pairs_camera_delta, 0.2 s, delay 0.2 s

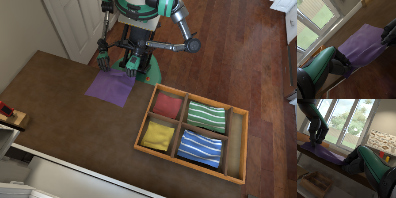R -278 -204 1246, 22 96 15, -1 15 -99, 0, tips 14 34 126, 22 47 125, 3 51 127, -13 49 123, -27 49 109. L -130 -166 1211, -16 62 77, 40 -67 63, 0, tips 15 -36 125, 22 -50 125, 3 -49 126, -12 -47 122, -27 -49 109. Base. Camera 1764, 7 -47 -88

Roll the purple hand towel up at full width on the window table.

R: position x=-1 y=+1 z=+2 rotation rx=+0.3 ry=+0.2 rz=+0.1 thumb thumb_x=+2 thumb_y=+14 thumb_z=-4 index index_x=-1 index_y=-6 index_z=-2 middle middle_x=+1 middle_y=-7 middle_z=-4 ring ring_x=+0 ring_y=-1 ring_z=-1 little little_x=+0 little_y=+1 little_z=+0 | L: position x=+4 y=-17 z=-6 rotation rx=+0.1 ry=+0.1 rz=+0.0 thumb thumb_x=+1 thumb_y=-15 thumb_z=-5 index index_x=-1 index_y=+9 index_z=-4 middle middle_x=+1 middle_y=+5 middle_z=-3 ring ring_x=+0 ring_y=-1 ring_z=+0 little little_x=+0 little_y=+0 little_z=+0 | base forward=+0 left=+0 turn_left=+0.0
